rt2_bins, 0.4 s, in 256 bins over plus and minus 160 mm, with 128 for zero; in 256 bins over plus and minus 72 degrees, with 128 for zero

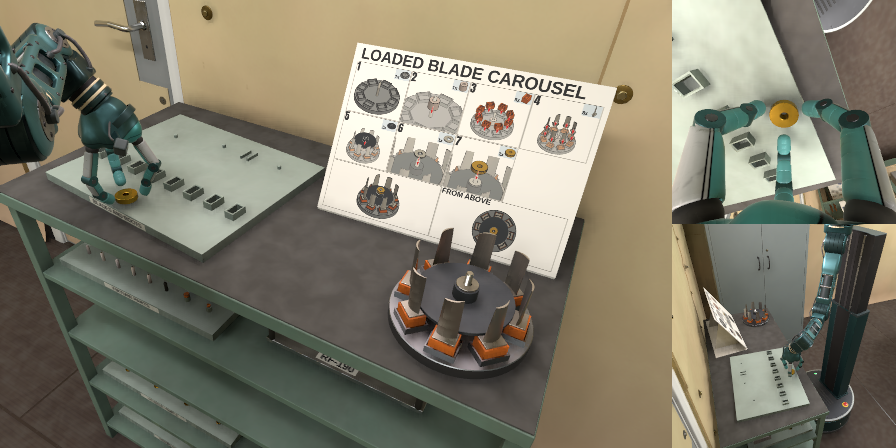R 432 162 46, 0 0 -100, -32 95 0, 50, tips 0 -34 153, 29 16 153, -28 16 153. Base. Camera -165 -396 523, 77 22 -59, 30 -95 4

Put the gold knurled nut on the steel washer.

0 128 128 121 128 128 128 168 128 128 128 128 128 128 128 128 128 128 128 128
